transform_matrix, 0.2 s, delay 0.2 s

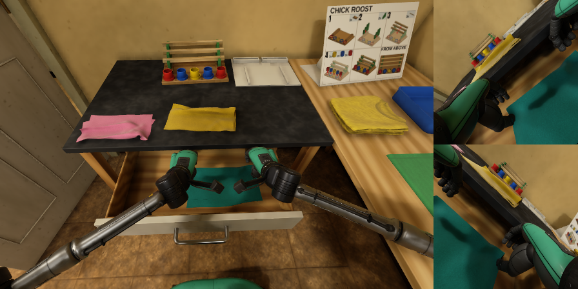R 496 -146 736, 30 1 -96, 95 13 29, 34, tips 15 22 124, 21 72 125, 4 70 125, -12 72 122, -28 74 109. L 496 56 733, 29 0 -96, -95 11 -29, 35, tips 15 -22 124, 21 -72 126, 4 -72 125, -12 -72 121, -27 -74 110. Base. Head -3 42. Camera 141 -5 1281, 64 -4 -76, -5 -100 1
right matrix: -0.131 0.946 0.296 0.496 0.991 0.135 0.009 -0.146 -0.031 0.294 -0.955 0.736; gripper: 0.034; thumb: 0.015 0.022 0.124; index: 0.021 0.072 0.125; middle: 0.004 0.070 0.125; ring: -0.012 0.072 0.122; little: -0.028 0.074 0.109
left matrix: -0.104 -0.951 0.290 0.496 -0.994 0.110 0.004 0.056 -0.036 -0.288 -0.957 0.733; gripper: 0.035; thumb: 0.015 -0.022 0.124; index: 0.021 -0.072 0.126; middle: 0.004 -0.072 0.125; ring: -0.012 -0.072 0.121; little: -0.027 -0.074 0.110
base: 0.000 0.000 0.000
head: -0.052 0.733

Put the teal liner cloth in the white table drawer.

right matrix: -0.119 0.956 0.268 0.487 0.992 0.123 0.002 -0.147 -0.031 0.266 -0.964 0.734; gripper: 0.036; index: 0.021 0.071 0.125; middle: 0.004 0.073 0.125; ring: -0.013 0.072 0.122
left matrix: -0.114 -0.957 0.268 0.487 -0.993 0.119 0.003 0.056 -0.034 -0.266 -0.963 0.732; ring: -0.013 -0.072 0.122
